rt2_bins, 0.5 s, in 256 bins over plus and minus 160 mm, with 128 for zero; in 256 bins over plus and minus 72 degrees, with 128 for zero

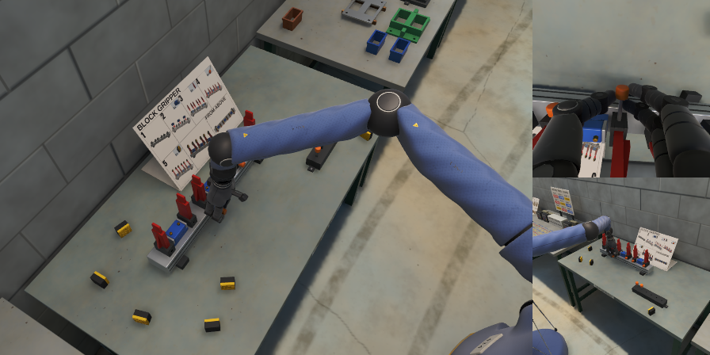R 948 -3 102, 12 4 -99, -30 95 0, 13, tips 0 -19 176, 15 19 178, -15 12 178. Base. Camera 299 433 1379, 41 -41 -82, -70 -71 0

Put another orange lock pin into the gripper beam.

0 142 132 129 128 129 128 255 128 128 128 128 128 128 128 128 128 128 128 128
